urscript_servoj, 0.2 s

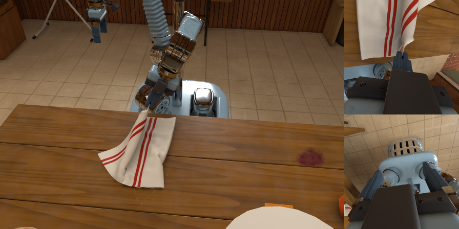R joints -45 14 12 83 -14 100 57, 312 17 887, 0 0 -100, 0 -100 0, 94. L joints 54 -45 -28 102 1 92 6, 22 463 866, 43 6 -90, 90 -3 42, 3. Torso joints 245. Camera -132 1281 1490, 8 -77 -63, -99 -10 1
servoj([-0.7816, 0.2359, 0.2114, 1.4553, -0.2392, 1.7508, 0.9864]) # right
rq_move(0) # right
servoj([0.9339, -0.7785, -0.4889, 1.7716, 0.0209, 1.5981, 0.0979]) # left
rq_move(248) # left
set_torso([0.245])

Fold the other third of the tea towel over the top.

servoj([-0.7818, 0.2354, 0.2114, 1.4564, -0.2398, 1.7497, 0.9866]) # right
servoj([0.8896, -0.8750, -0.6236, 1.8739, 0.0061, 1.4955, 0.0007]) # left
rq_move(255) # left
